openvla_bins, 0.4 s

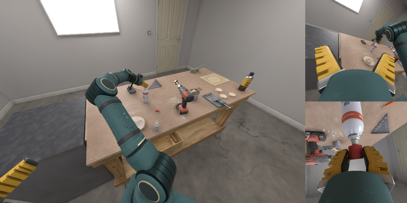R -67 -147 869, 60 20 77, -60 -52 61, 32. L -387 177 278, -14 -59 80, 96 -29 -4, 87. Camera 1555, 0 -76 -65

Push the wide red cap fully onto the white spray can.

128 138 137 128 128 128 8 128 128 128 128 128 128 254
